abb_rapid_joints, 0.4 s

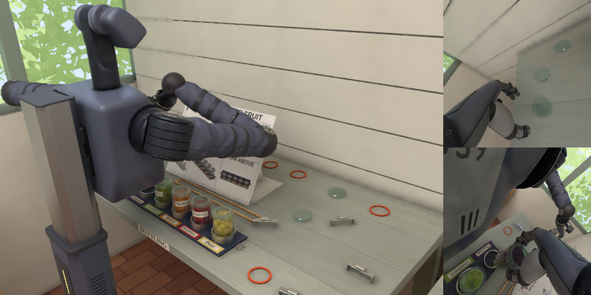R joints 69 5 -64 131 81 -85 10, 219 99 204, 0 0 -100, -31 95 0, 51, tips 15 13 124, 24 78 126, 6 78 125, -10 42 56, -22 42 51. L joints 87 109 -101 131 49 -57 61, 370 472 92, 0 0 -100, -91 -42 0, 67, tips 15 -6 124, 24 -87 125, 7 -87 125, -10 -40 66, -21 -39 60. Torso joints 690. Base. Camera -445 -961 700, 62 68 -40, 72 -69 -6
T_ROB_R: MoveAbsJ [68.7,5.2,-64.3,130.7,80.6,-84.8,10.2], vmax, fine, tool0;
T_ROB_R: g_MoveTo 50.5;
T_ROB_R: Set_thumb [15.0,12.8,124.4];
T_ROB_R: Set_index [23.8,78.5,125.5];
T_ROB_R: Set_middle [5.8,78.1,125.5];
T_ROB_R: Set_ring [-9.9,42.2,55.9];
T_ROB_R: Set_little [-21.8,42.2,50.6];
T_ROB_L: MoveAbsJ [86.7,108.6,-101.2,131.4,48.8,-56.7,61.3], vmax, fine, tool0;
T_ROB_L: g_MoveTo 66.6;
T_ROB_L: Set_thumb [15.2,-5.8,124.4];
T_ROB_L: Set_index [24.1,-87.5,125.4];
T_ROB_L: Set_middle [6.5,-87.3,125.5];
T_ROB_L: Set_ring [-9.9,-40.3,65.8];
T_ROB_L: Set_little [-21.4,-38.6,60.1];
Set_torso [690.1];
Set_base [0.0,0.0,0.0];

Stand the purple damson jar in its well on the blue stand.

T_ROB_R: MoveAbsJ [60.8,4.7,-75.7,126.6,74.1,-77.9,-4.2], vmax, fine, tool0;
T_ROB_R: g_MoveTo 36.1;
T_ROB_R: Set_thumb [16.0,34.9,120.4];
T_ROB_R: Set_index [22.6,67.1,124.1];
T_ROB_R: Set_middle [5.9,67.3,122.6];
T_ROB_R: Set_ring [-10.0,42.4,55.8];
T_ROB_R: Set_little [-21.4,42.3,50.4];
T_ROB_L: MoveAbsJ [86.7,108.7,-101.2,131.4,48.8,-56.6,61.3], vmax, fine, tool0;
T_ROB_L: g_MoveTo 66.7;
T_ROB_L: Set_thumb [15.3,-5.8,124.4];
T_ROB_L: Set_index [24.0,-87.6,125.4];
T_ROB_L: Set_middle [6.5,-87.3,125.4];
T_ROB_L: Set_little [-21.2,-38.6,60.1];
